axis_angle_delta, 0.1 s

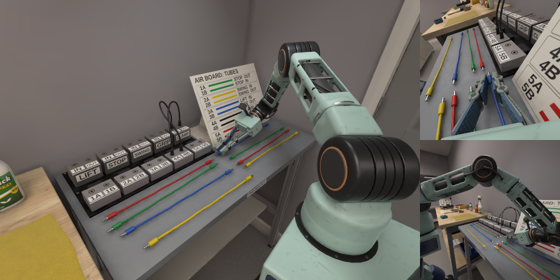R 468 -225 27, 18 87 -46, 98 -20 0, 11. Base. Camera 42 395 518, 53 -67 -52, -77 -64 4

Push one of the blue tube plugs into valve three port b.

position: -1.0 1.4 3.1; rotation: -0.95 0.18 0.24 10.4; gripper: 0.0
base: 0.0 0.0 0.0
